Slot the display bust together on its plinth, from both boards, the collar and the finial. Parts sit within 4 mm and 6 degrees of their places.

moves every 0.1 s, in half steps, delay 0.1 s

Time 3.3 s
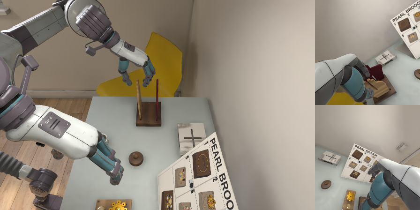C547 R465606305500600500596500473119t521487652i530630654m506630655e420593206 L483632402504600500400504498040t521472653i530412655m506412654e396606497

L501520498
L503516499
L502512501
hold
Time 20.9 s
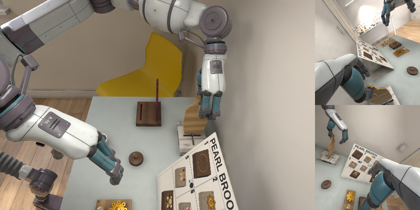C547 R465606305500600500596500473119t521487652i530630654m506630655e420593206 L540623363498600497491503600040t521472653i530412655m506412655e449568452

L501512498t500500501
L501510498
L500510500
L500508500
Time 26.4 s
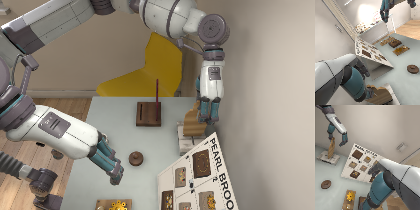C547 R465606304500600500596500473119t521487652i530630654m506630655e420593206 L540628363499600497491503600039t521471653i530412655m506412655e449569452

hold
Lt500501500
hold
hold
hold
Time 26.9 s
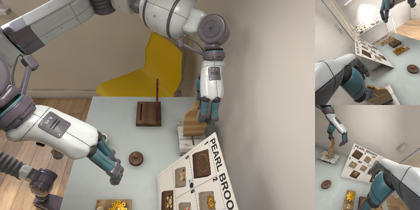C547 R465606305500600500596500473119t521487652i530630654m506630655e420593206 L540628363499600497491503600040t521472653i530412655m506412655e449569452

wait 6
Lt500500501
hold
hold
hold
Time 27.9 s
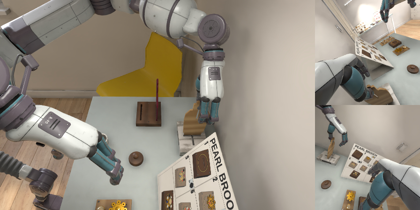C547 R465606305500600500596500473119t521487652i530630654m506630655e420593206 L540628363499600497491503600041t521473654i530412655m506412655e449569452

hold
Lt500499499
hold
hold
hold
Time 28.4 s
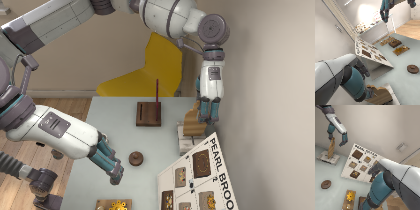C547 R465606305500600500596500473119t521487652i530630654m506630655e420593206 L540628363499600497491503600039t521472653i530412655m506412655e449569452

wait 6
Lt500501500
hold
hold
hold
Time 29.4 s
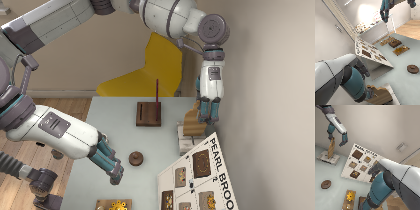C547 R465606305500600500596500473119t521487652i530630654m506630655e420593206 L540628363499600497491503600040t521472653i530412655m506412655e449569452

hold
hold
Lt501500500
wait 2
Lt500499500
hold
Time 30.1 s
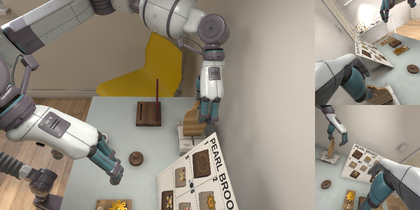C547 R465606305500600500596500473119t521487652i530630654m506630655e420593206 L540628363499600497491503600041t522473653i530412655m506412655e449569452

hold
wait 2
Lt499500500
hold
hold
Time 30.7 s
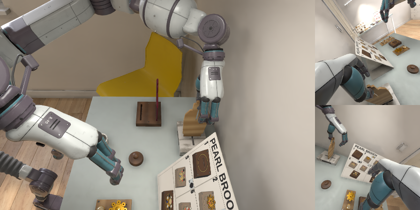C547 R465606305500600500596500473119t521487652i530630654m506630655e420593206 L540628363499600497491503600040t522472653i530412655m506412655e449569452

hold
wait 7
Lt500500501
hold
hold
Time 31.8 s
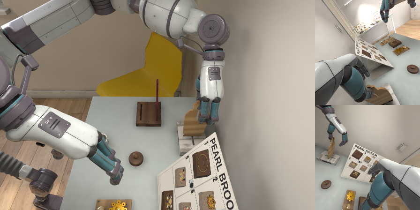C547 R465606305500600500596500473119t521487652i530630654m506630655e420593206 L540628363499600497491503600040t521472654i530412655m506412655e449569452

hold
Lt500500499
hold
hold
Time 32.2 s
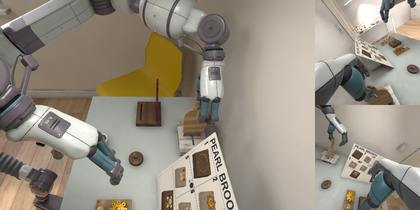C547 R465606305500600500596500473119t521487652i530630654m506630655e420593206 L540628363499600497491503600040t521472654i530412655m506412655e449569452

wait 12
Lt500499500
hold
hold
hold
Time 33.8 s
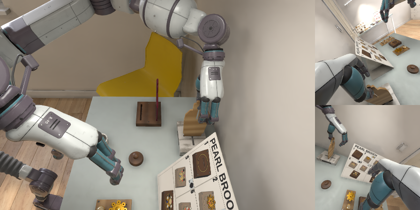C547 R465606305500600500596500473119t521487652i530630654m506630655e420593206 L540628363499600497491503600040t521472653i530412655m506412655e449569452

hold
hold
hold
hold
Lt500501500
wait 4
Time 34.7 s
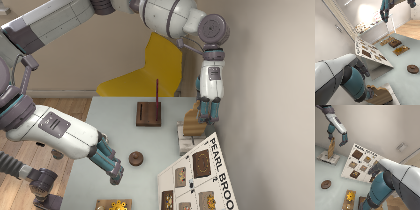C547 R465606305500600500596500473119t521487652i530630654m506630655e420593206 L540628363499600497491503600040t521472653i530412655m506412655e449569452

hold
hold
hold
hold
hold
hold
Lt500499500
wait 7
Lt500501500
hold
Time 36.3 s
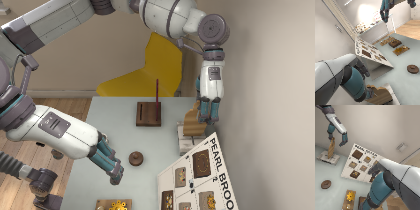C547 R465606305500600500596500473119t521487652i530630654m506630655e420593206 L540628363499600497491503600040t521472653i530412655m506412655e449569452

hold
hold
hold
L499500502
hold
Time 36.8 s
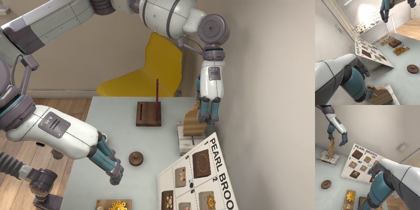C547 R465606305500600500596500473119t521487652i530630654m506630655e420593206 L540628363499600497491503600040t521473653i530412655m506412655e449569452

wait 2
L502500501t501499500
hold
L500500500
hold
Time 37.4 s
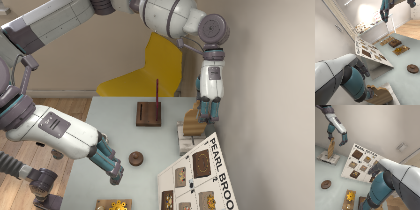C547 R465606304500600500596500473119t521487652i530630654m506630655e420593206 L540628363499600497491503600040t522472653i530412655m506412655e449570452

hold
L500500500
Lt499500500
hold
hold
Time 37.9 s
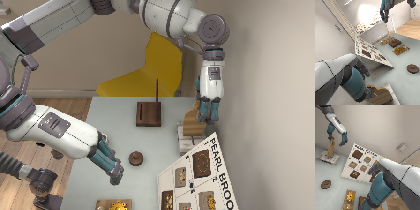C547 R465606305500600500596500473119t521487652i530630654m506630655e420593206 L540628363499600497491503600040t521472653i530412655m506412655e449570452

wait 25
Lt501500500
hold
hold
hold
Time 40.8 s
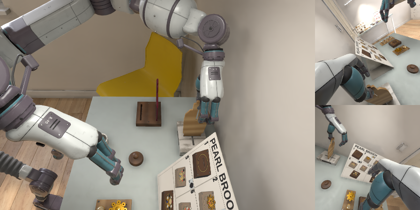C547 R465606305500600500596500473119t521487652i530630654m506630655e420593206 L540628363499600497491503600040t522472653i530412655m506412655e449570452

hold
Lt499500500
hold
hold
hold
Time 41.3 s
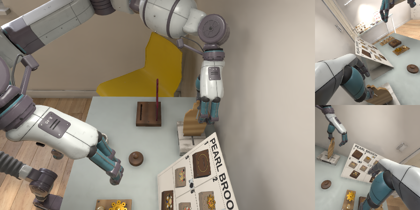C547 R465606305500600500596500473119t521487652i530630654m506630655e420593206 L540628363499600497491503600040t521472653i530412655m506412655e449570452

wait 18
Lt500499500
hold
hold
hold
hold
hold
hold
Lt500501500
hold
